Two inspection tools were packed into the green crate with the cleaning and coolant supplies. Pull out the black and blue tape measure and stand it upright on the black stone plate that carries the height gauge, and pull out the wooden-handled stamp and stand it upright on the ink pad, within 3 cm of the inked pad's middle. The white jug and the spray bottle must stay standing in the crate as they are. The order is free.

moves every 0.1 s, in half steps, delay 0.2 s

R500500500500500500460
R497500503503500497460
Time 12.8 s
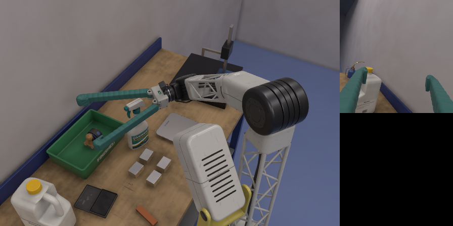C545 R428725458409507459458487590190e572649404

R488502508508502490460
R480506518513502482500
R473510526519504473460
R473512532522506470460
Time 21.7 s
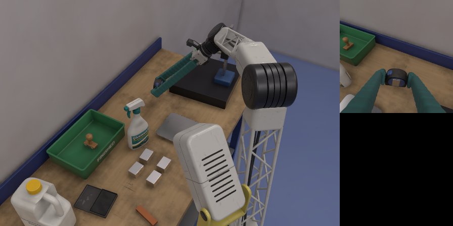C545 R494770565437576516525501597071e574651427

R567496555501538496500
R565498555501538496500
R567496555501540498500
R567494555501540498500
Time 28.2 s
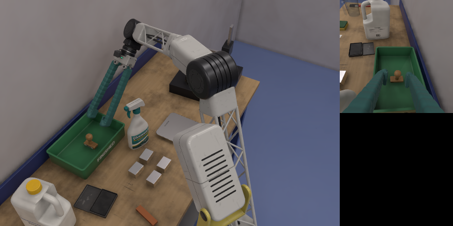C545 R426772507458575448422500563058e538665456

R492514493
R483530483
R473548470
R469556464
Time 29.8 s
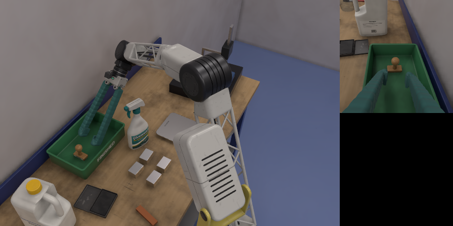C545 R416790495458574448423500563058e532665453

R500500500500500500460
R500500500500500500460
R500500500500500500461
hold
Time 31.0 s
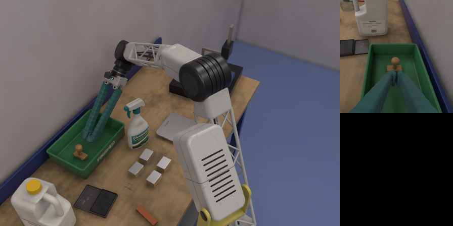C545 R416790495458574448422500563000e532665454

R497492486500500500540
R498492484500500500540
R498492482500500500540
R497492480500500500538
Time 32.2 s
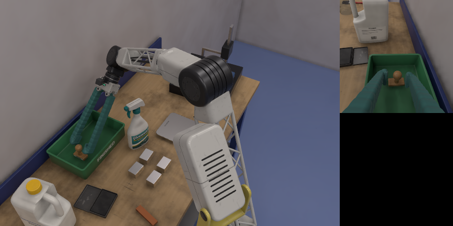C545 R408789481458575448422500563058e531663445

R499502497
hold
R500498500500500500460
R500500500500500500460
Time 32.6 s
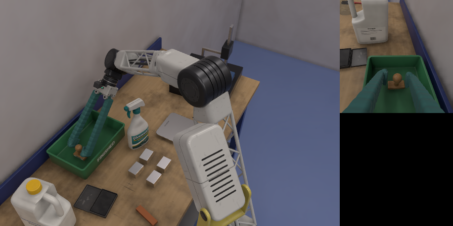C545 R407790479458574448422500563058e531663445

R500500500500500500460
hold
R500498500500500500460
R500500500500500500460
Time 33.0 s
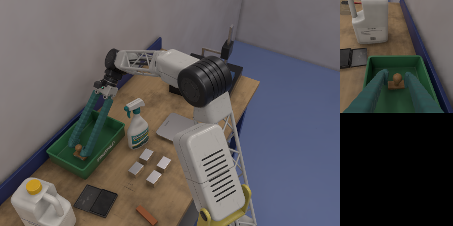C545 R407790479458574448422500563044e531663445

R500500500500500500464
hold
hold
hold
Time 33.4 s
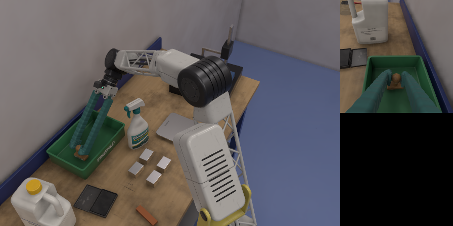C545 R407790479458574448422500563029e531663445

hold
hold
R501482498
R501460496
R504434489
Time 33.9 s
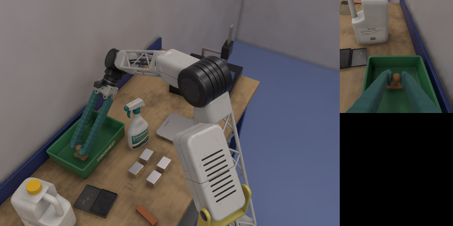C545 R407789479458574448422500563029e531662445

R505422482
R508416473
R510424468
R509442471
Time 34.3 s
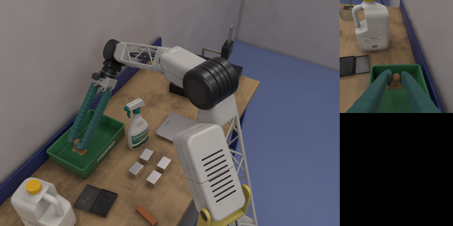C545 R408773475458575449422500563029e536659438

R505460481
R502482490
R501494496
hold
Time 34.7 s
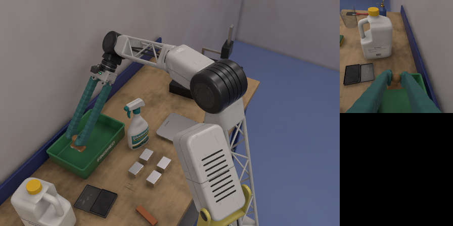C545 R410764471458575449422500563029e540657433

hold
R508498479500508500500
R519496456500518500500
R528494438502526501500
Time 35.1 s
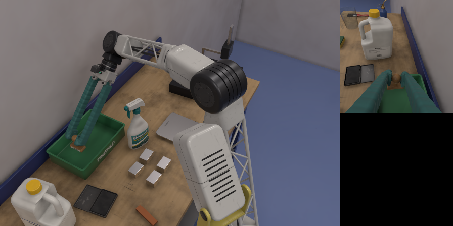C545 R410764469457574448423501564029e541656432

R533496429503528499500
R537498426501530498500
R539500427501530498500
R540506428501530498500
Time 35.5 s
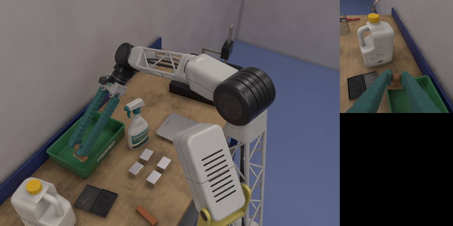C545 R416764457448574457436500577029e554651417

R542510428501530498500
R544512429501530498500
R549516429501530498500
R552520430499530497500
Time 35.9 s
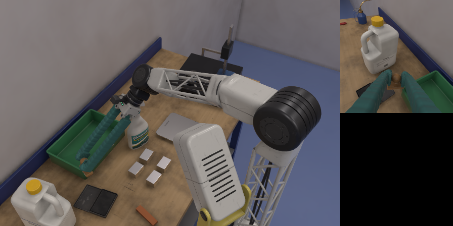C545 R424765441439573470456500590029e577648393

R553526435499530497500
R544536446499528497500
R537542459499526497500
R529548468499524497500
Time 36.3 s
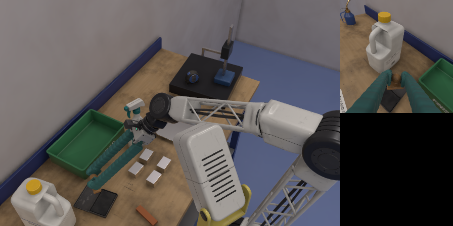C545 R436772425434574488481499598029e608652373

R517554483498520499500
R504558495498516499500
R500550500
R502532501
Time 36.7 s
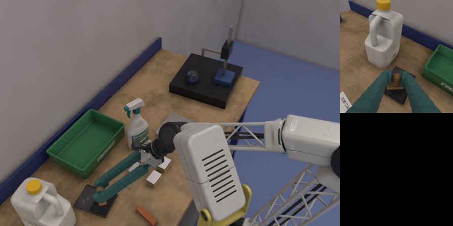C545 R440783421433574498497500600029e618654374

R502514501
hold
R500502500
hold
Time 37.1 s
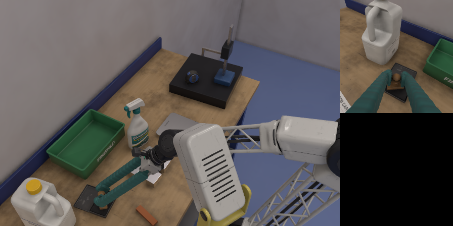C545 R440788421433574498498500600029e616653375

R500502500500500500525
hold
hold
hold
hold
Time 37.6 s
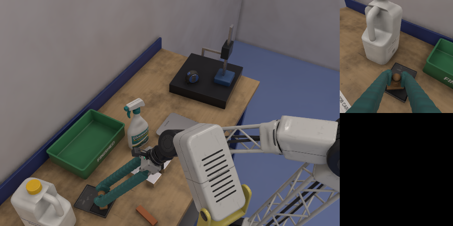C545 R440788421433574498498500600029e616653375

hold
hold
hold
R504494500
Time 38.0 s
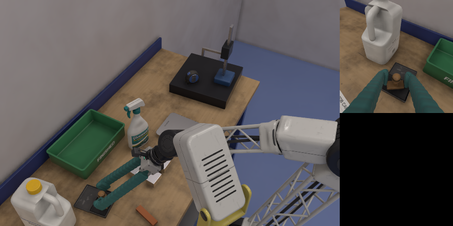C545 R440788421433574498498500600054e616653375

R515480499
R530460501
R545440500
R555426502
R559420503
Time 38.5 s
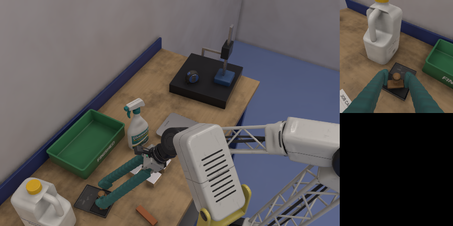C545 R445782421433574498498500600054e624656369

R551426502
R539444500
R525464501
R513484501
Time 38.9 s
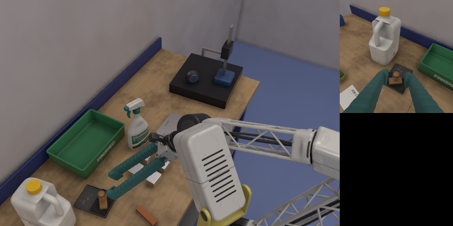C545 R456766421433574498498500600054e635662356

hold
hold
hold
hold
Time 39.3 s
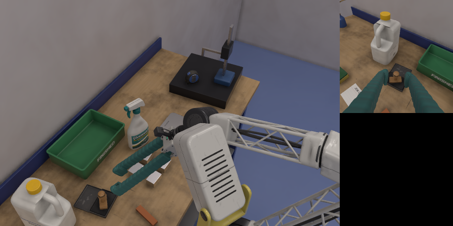C545 R459762421433574498498500600054e636662355

hold
hold
hold
hold
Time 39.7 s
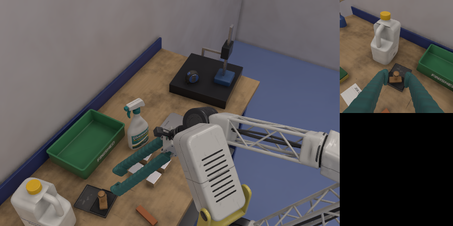C545 R459762421433574498498500600054e636662355

hold
hold
hold
hold
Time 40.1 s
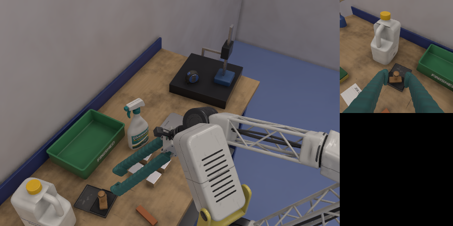C545 R459762421433574498498500600054e636662355

done
